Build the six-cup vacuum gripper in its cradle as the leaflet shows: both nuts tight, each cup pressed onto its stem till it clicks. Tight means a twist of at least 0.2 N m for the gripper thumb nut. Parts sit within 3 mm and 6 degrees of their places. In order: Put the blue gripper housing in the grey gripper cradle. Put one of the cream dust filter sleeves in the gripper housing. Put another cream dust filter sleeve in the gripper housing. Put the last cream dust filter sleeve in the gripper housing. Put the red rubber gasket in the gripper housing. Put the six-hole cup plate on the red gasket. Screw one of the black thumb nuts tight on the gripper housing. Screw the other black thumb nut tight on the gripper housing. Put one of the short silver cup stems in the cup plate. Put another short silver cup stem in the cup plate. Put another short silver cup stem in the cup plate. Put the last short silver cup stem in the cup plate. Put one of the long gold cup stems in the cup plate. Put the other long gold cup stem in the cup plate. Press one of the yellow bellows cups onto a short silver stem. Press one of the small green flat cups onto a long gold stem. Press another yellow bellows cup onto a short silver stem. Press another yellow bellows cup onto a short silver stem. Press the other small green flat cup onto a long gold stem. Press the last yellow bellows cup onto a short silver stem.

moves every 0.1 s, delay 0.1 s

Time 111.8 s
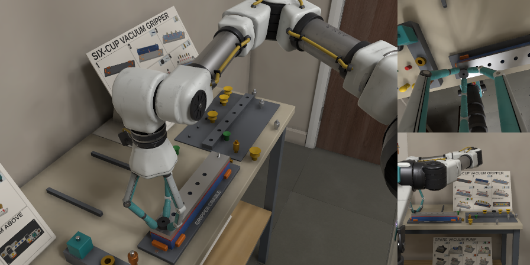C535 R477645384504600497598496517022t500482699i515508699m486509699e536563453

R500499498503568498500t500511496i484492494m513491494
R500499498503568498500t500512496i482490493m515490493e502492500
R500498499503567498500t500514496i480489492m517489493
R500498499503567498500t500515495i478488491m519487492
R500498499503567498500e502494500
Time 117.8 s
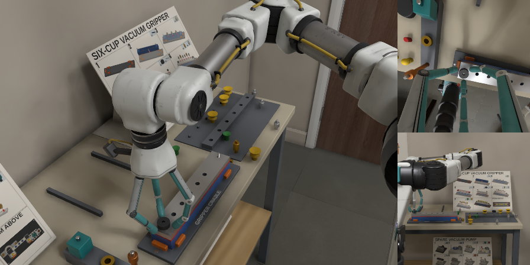C535 R477645384504600497566499575034t500476700i520512700m480512699e535565453

hold
hold
Rt500504500i497498500m502499501
R501499499500502500500t500506500i496497500m504498501
R501499499500504500500t500506500i495497500m504498500
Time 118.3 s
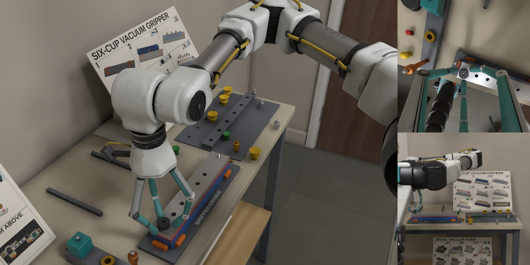C535 R477645384504600498563499577033t500477700i520511700m480512699e535565453

R501499498500509500500t500506500i495497500m505497500
R500499498501528500500t500501500i495498500m505497500
R500499499502548499500i499500500m505497500e501496500
R500499499503561498500t500506498i493497498m505496498
R500499499503566498500t500514495i485492494m513492494e501491499
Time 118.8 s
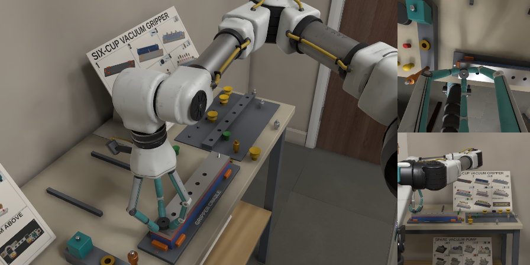C535 R477645384504600497589498546024t500481700i516509700m485509701e536564453

R500499499503567498500t500515495i483491493m515490493
R501499499503568498500t500515495i481490493m517488493
R501499498503568498500t500513496i484492494m514489494e502492500
R501498498503567498500t500514496i482491493m516488493
R501498498503567498500t500513496m515489493
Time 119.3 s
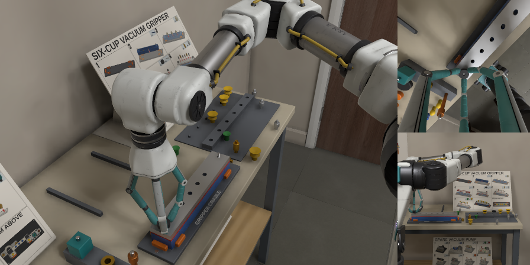C535 R476645385504600497584495447021t500484699i515508700m485509700e536560453

R501499498503567498500i484492494m514490494e501492499
R501499498503568498500
R501498498503568498500i483491493m515490494
R501498498503567498500t500516495i480490492m517488493e501493499
R501498498503567498500t500517494i478489491m519487492
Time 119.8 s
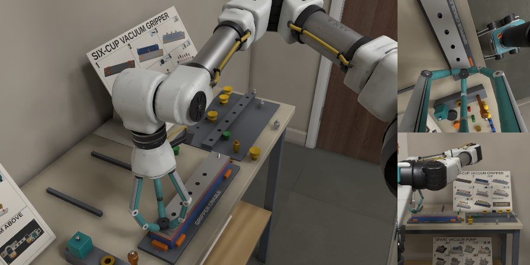C535 R477645385504600497507497400021t500483699i515508700m485509699e536557452

R500498498503567498500t500515495i481490492m517488493e500490497
R500498498503568498500t500514496i483492494m515490494
R500498498503568498500t500515495i481490493m517489493e502490499
R500499498503568498500t500514496i483491494m515490494
R500499499503567498500t500516495i482490493m518489493e502491499
